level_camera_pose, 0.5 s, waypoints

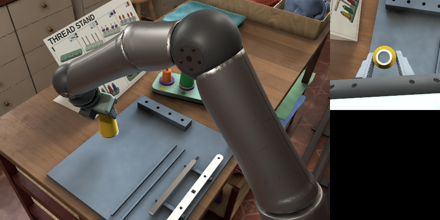R -161 622 655, 18 87 47, 93 0 -36, 43. Base. Camera 762, 1 68 73, 100 -1 0
R460655414518587547593500464043 B500500500

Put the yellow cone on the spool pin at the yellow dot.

R481634449518587547593500464033
